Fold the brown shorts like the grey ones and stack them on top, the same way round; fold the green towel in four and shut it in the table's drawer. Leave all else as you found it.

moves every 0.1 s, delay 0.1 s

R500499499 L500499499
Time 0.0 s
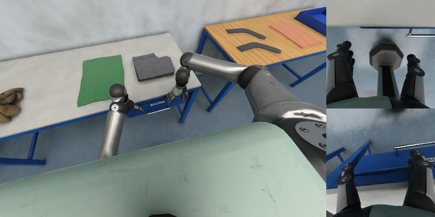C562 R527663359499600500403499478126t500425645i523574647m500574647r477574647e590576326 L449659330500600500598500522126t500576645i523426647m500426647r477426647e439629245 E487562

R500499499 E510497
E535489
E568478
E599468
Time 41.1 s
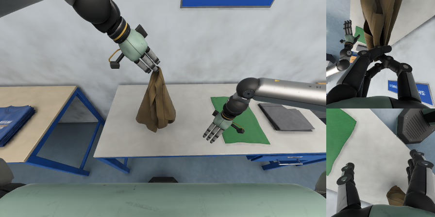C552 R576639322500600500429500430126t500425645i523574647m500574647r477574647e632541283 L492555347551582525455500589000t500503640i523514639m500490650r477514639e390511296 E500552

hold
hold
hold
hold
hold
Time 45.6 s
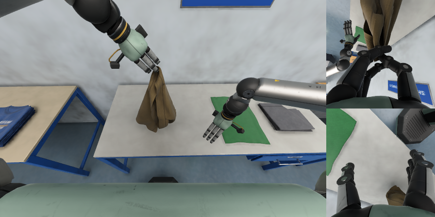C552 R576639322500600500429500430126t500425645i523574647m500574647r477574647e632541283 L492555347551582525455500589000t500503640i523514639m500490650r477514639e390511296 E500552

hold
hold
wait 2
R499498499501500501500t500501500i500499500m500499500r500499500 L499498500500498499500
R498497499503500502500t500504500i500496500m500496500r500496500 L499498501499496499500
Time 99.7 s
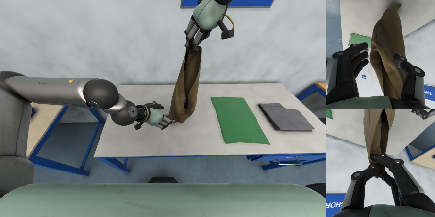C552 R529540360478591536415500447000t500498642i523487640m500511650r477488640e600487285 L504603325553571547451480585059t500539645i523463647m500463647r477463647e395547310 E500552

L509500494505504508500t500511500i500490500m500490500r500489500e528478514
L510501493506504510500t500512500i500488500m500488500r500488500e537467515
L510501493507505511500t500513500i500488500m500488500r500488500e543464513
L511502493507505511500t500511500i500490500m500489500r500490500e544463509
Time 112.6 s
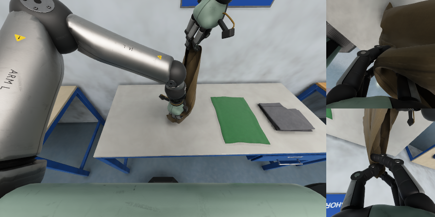C552 R528540360478591536415500447000t500498642i523487640m500511650r477488640e599487285 L521619336516597519560475576000t500502641i523514639m500491649r477514639e445513317 E500552

Lt500481487
hold
Lm500525488
Lt500481487
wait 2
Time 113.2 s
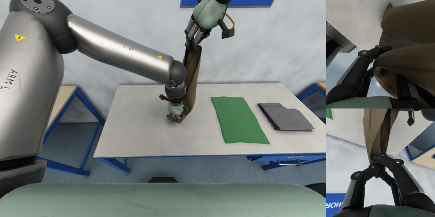C552 R528540360478591536415500447000t500498642i523487640m500511650r477488640e599487285 L521619336516597519560475576000t500500641i523514639m500490650r477514640e445513316 E500552

hold
Lt500481487
Lt500478487
Lt500478486m500527487
hold
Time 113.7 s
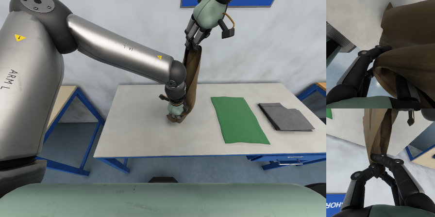C552 R528540360478591536415500447000t500498642i523487640m500511650r477488640e599487285 L521619336516597519560475576000t500500642i523514639m500489650r477514640e445513316 E500552

hold
hold
Lt500480485
hold
hold
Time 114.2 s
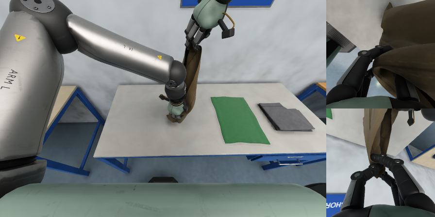C552 R528540360478591536415500447000t500498642i523487640m500511650r477488640e599487285 L521619336516597519560475576000t500499642i523514639m500488651r477514640e445513316 E500552

hold
hold
hold
hold
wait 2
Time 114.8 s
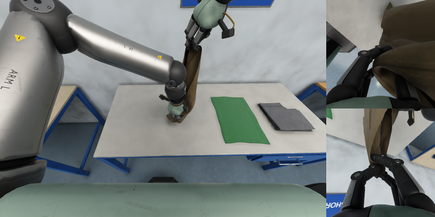C552 R528540360478591536415500447000t500498642i523487640m500511650r477488640e599487285 L521619336516597519560475576000t500499642i523514639m500488651r477514640e445513316 E500552

L494497499500501501500
R499499499501501500500e497497498 L490494499501502501500
R499499499501502500500e497495496 L488492499502503501500
R498499498500503500500e496495497 L487492499502503501500
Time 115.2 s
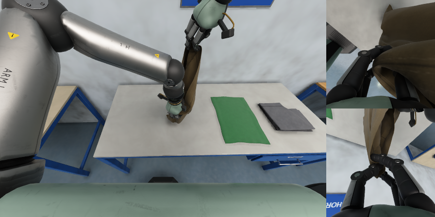C552 R528540360478590537414500448000t500498642i523487640m500511650r477488640e599486283 L518617337515597520563475574000t500499642i523514639m500488651r477514640e442511316 E500552

R499499498500503500500 L486491500501503501500
R499500499501502500500 L486491500501503501500e490491495
R500500500501502500500 L485490501502503502500
R500500500501503500500 L484489501502504502500
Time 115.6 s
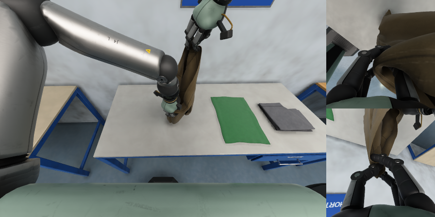C552 R529540361479590538412500452000t500498642i523487640m500511650r477488640e599485283 L512613337514597522566475570000t500498642i523514639m500488651r477514640e438507314 E500552

R500499499501503499500 L484488500502505502500
R500499499501503499500 L483488501503504502500
R500500499501503500500 L482487501503504502500
R500501499501503500500 L482486501502505502500
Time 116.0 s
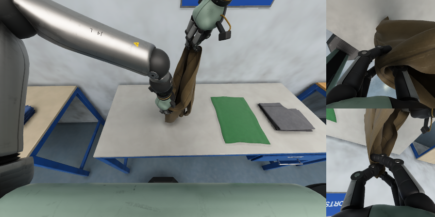C552 R529541361482590540410501456000t500498642i523487640m500511650r477488640e599485283 L505608338513596524572474565000t500499642i523514639m500488651r477514640e431503311 E500552

R501500500501503500500 L482486502502505502500
R501500500501504500500 L481485503503505502500
R501501500501504500500 L481484503503505502500
R501501500500504499500 L481483503503505502500
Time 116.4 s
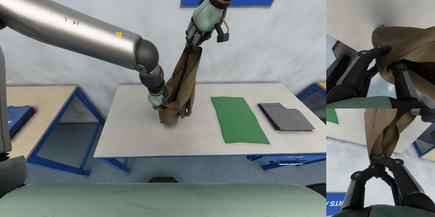C552 R530541362484589542408501461000t500498642i523487640m500511650r477488640e598485283 L497601340512595527577474558000t500499643i523514639m500488651r477514640e423499307 E500552

R501501500500504499500 L482483502503505502500
R501501500501504500500 L482482503503505502500e485490488
R502501500501504500500 L482482504503506502500e484490487
R503500500501504500500 L483481504503506502500
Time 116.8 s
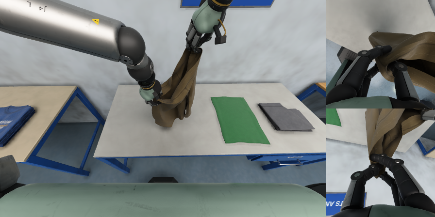C552 R531543363487589543406502467000t500498642i523487640m500511650r477488640e598485284 L490594342512595530582473550000t500498642i523514639m500487651r477514640e416495301 E500552

R502501500501504500500 L483481504503506503500
R502501500501504500500 L483481504503506504500
R502502500501504500500 L483480505503506505500
R503502500501505500500 L484479506504507505500
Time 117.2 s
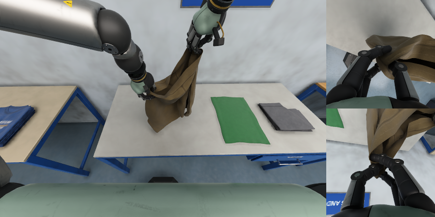C552 R532544364489589544404502473000t500498641i523487640m500511650r477488640e598485284 L482586345510594533588476541000t500499642i523514639m500487651r477514640e410491295 E500552

R504501501501505500500 L485479507504507505500
R504501501502505500500 L485479508504507506500
R504502501501505501500 L485479510503507506500
R504502500501505501500 L486479510503507505500e497492490
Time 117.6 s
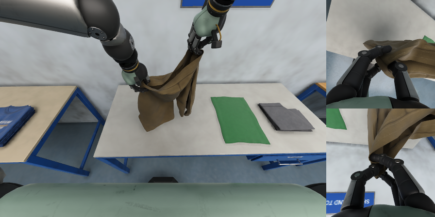C552 R534545365492588546402502480000t500498641i523487640m500511650r477488640e598486285 L475577349506593537594482530000t500498642i523514639m500487651r477514640e407488291 E500552

R504502501501505500500e497497499 L487479511504506505500e498492490
R504502501501504500500e496495497 L488480511504506505500e499494492
R504501500501504500500e497496497 L488480511503506505500e499495493
R504501500501504500500e497497498 L488480511503506504500e499495493
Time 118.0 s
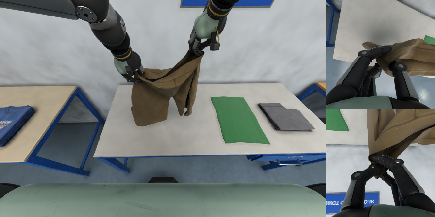C552 R536546366495588548401501487000t500498641i523487640m500511650r477488640e597484283 L470569355504591542597487520000t500499642i523514639m500487651r477514640e406485286 E500552

R504502500501504500500e498499500 L489480511503506504500
R504502501501504501500e499501502 L491481511503505504500
R504502501501503501500 L491482511503505504500
R504501501501503500500 L492483510503505504500
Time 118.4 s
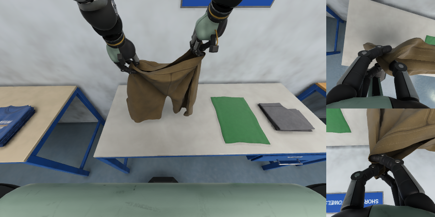C552 R538548367497587549400501492000t500498641i523487640m500511650r477488640e597484283 L465561361502589545599492511000t500499642i523514639m500487651r477514640e406483283 E500552

R504501500500503500500 L492483510503505504500
R504501500500503500500 L493484509503504504500e500501502
R504501500501503500500 L493485508503504503500e498505505
R503501500501503500500 L494486508502504503500e499503504
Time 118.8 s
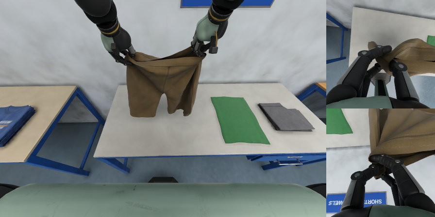C552 R539549368499587550400500497000t500498641i523487640m500511650r477488640e597484284 L462554365501587548600497504000t500498642i523514639m500487651r477514640e405483283 E500552

R503501500501503500500 L494487508502503503500e502500501
R503501500 L496488506502503502500
R503500499500501500500 L497492502
hold
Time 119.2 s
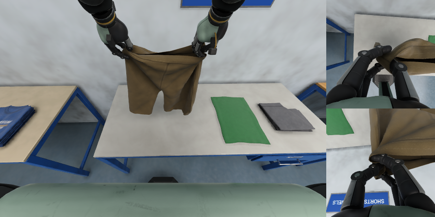C552 R540549368500586550400500500000t500498641i523489641m500511650r477488640e597484284 L460550369500586550600500500000t500499642i523514639m500487651r477514640e405482282 E500552

Ri500497498
R500499498
L500499499
hold
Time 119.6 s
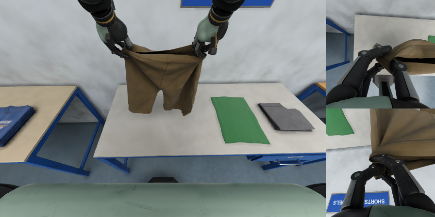C552 R540549368500587550400500500000t500498641i523489641m500511650r477488640e597484284 L460549369500586550600500500000t500498642i523514639m500487651r477514640e405482282 E500552

hold
hold
hold
hold
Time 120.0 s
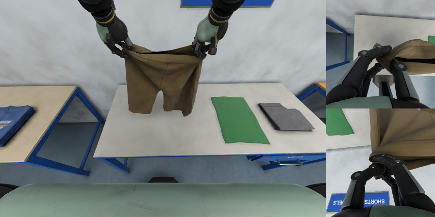C552 R540549368500587550400500500000t500498641i523489641m500511650r477488640e597484284 L460549369500586550600500500000t500499642i523514639m500487651r477514640e405482282 E500552

hold
hold
hold
hold
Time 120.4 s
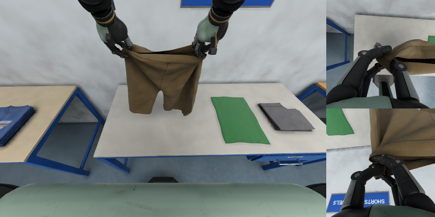C552 R540549368500587550400500500000t500498641i523489641m500511650r477488640e597484284 L460550369500586550600500500000t500499642i523514639m500487651r477514640e405482282 E500552

hold
hold
hold
hold
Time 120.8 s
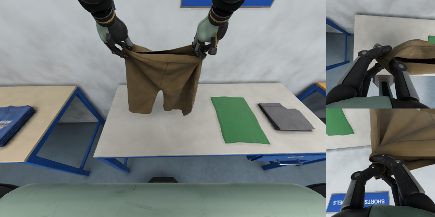C552 R540549368500587550400500500000t500498641i523489641m500511650r477488640e597484284 L460550369500586550600500500000t500498642i523514639m500487651r477514640e405482282 E500552

hold
hold
hold
hold
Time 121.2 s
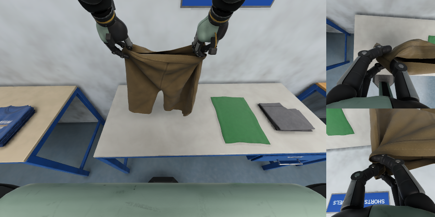C552 R540549368500587550400500500000t500498641i523489641m500511650r477488640e597484284 L460550369500586550600500500000t500499642i523514639m500487651r477514640e405482282 E500552

hold
hold
hold
hold
hold
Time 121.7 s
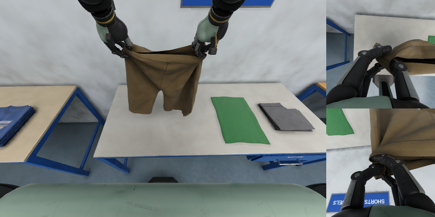C552 R540549368500587550400500500000t500498641i523489641m500511650r477488640e597484284 L460550369500586550600500500000t500498642i523514639m500487651r477514640e405482282 E500552

hold
hold
hold
hold
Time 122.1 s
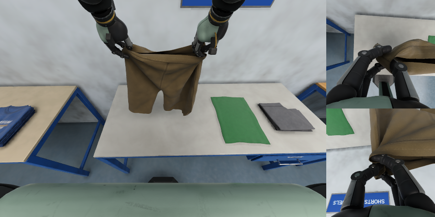C552 R540549368500587550400500500000t500498641i523489641m500511650r477488640e597484284 L460550369500586550600500500000t500499642i523514639m500487651r477514640e405482282 E500552

hold
hold
hold
hold
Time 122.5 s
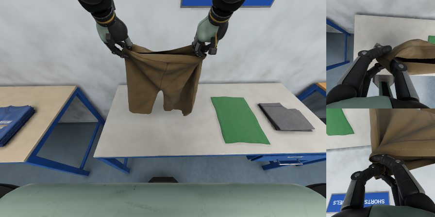C552 R540549368500587550400500500000t500498641i523489641m500511650r477488640e597484284 L460550369500586550600500500000t500499642i523514639m500487651r477514640e405482282 E500552

hold
hold
hold
hold
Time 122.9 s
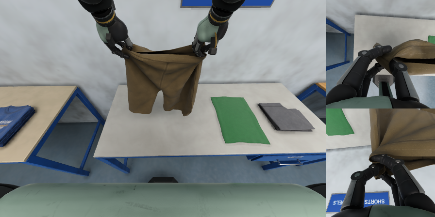C552 R540549368500587550400500500000t500498641i523489641m500511650r477488640e597484284 L460550369500586550600500500000t500499642i523514639m500487651r477514640e405482282 E500552

hold
hold
hold
hold
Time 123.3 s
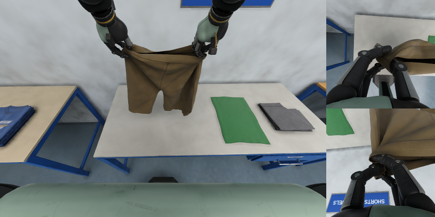C552 R540549368500587550400500500000t500498641i523489641m500511650r477488640e597484284 L460550369500586550600500500000t500499642i523514639m500487651r477514640e405482282 E500552

hold
hold
hold
hold
hold
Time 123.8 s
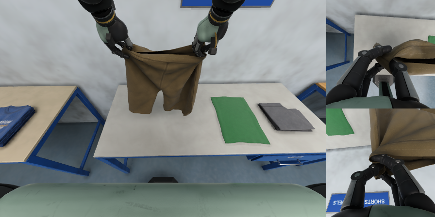C552 R540549368500587550400500500000t500498641i523489641m500511650r477488640e597484284 L460550369500586550600500500000t500498642i523514639m500487651r477514640e405482282 E500552

hold
hold
hold
hold
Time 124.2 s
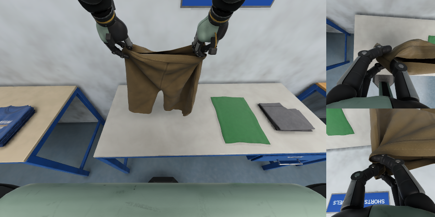C552 R540549368500587550400500500000t500498641i523489641m500511650r477488640e597484284 L460550369500586550600500500000t500499642i523514639m500487651r477514640e405482282 E500552

hold
hold
hold
R500499503501500500500 L499499503501500500500
R499499509502500500500 L499499509502500500500
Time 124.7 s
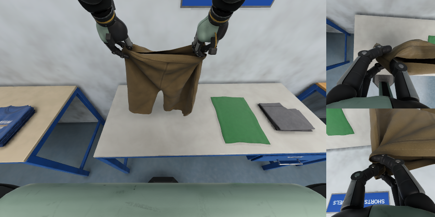C552 R540549368500586550400500500000t500498641i523489641m500511650r477488640e597485284 L460549369500586550600500500000t500498642i523514639m500487651r477514640e405483282 E500552

R499500512503500500500 L498499513503500500500
R499500513503500500500 L498499514503500500500
R498499514503500500500 L499500513503500500500t500480486
R498499513503500500500 L499500513503500500500
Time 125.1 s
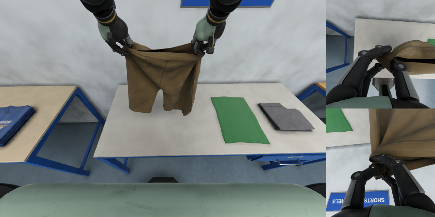C552 R540549375500585553400500500000t500498641i523489641m500511650r477488640e595486287 L460550375500584553600500500000t500499642i523514639m500487651r477514640e407484285 E500552

R499499514504500500500 L498499514503500500500
R498499515504500500500 L499499515504500500500
R498500516504500500500 L499500516504500500500
R498501516504500500500e492502508 L498500516504501500500
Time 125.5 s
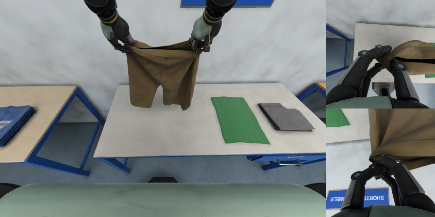C552 R539550382500582558400500500000t500498641i523488641m500511650r477488640e593487290 L459550383500582558600500500000t500498642i523514639m500487651r477514640e408485288 E500552

R498501517504500500500e492502508 L498500517504501500500
R499500517504500500500e492504509 L498501518504500500500
R499500518504500500500 L499501518505500500500t500481485
R499501519505500500500 L499501518505500500500
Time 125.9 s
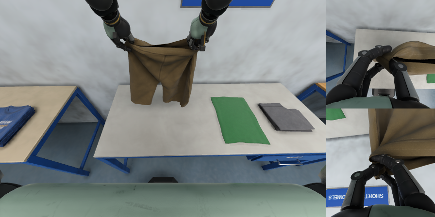C552 R538551390500579562400500500000t500498641i523488641m500511650r477488640e590488293 L459551391500578562600500500000t500498642i523514639m500487651r477514640e409487291 E500552

R499502519505500500500 L499501519505500500500
R499502519505500500500 L499501519505500500500
R498502519505500500500 L499502520505500500500
R498501520505500500500 L499501520505500500500
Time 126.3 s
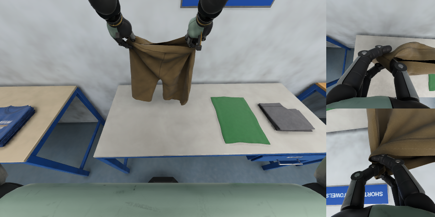C552 R537552400500574567400500501000t500498641i523488641m500511650r477488640e587491297 L458552400500574567600500500000t500499642i523514639m500487651r477514640e411490295 E500552

R499502520505500500500 L499502520505500500500
R499502520506500500500 L499502520505500500500
R499503520506500500500e490507510 L499503520505500500500
R500503520505500500500 L499502520506500500500e502516514
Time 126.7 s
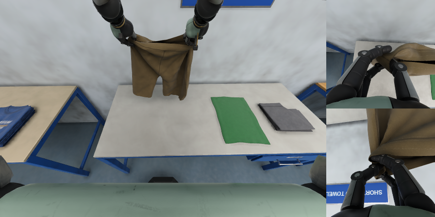C552 R537553410500569572400500501000t500498641i523488641m500511650r477488640e584494301 L458554410500569572600500500000t500498642i523514639m500487651r477514640e414494299 E500552

R500503520505500500500 L500503520506501500500e500521516
R499503521506500500500e494516513 L499504521506500500500e501522516
R500504522506500500500e496521516 L499504522506500500500
R501506523505500500500 L500505524505500500500
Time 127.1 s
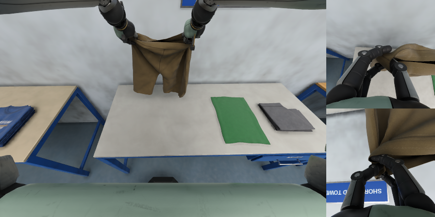C552 R536555420500563577400500501000t500498641i523488640m500511650r477488640e582500305 L458555420500563577600500500000t500499642i523514639m500487651r477514639e414501305 E500552

R502507525505500500500 L501505525505500500500
R501506525506500500500 L501506525506500500500
R500507524506500500500 L500508524506500500500
R500509523505500500500 L499509522505500500500
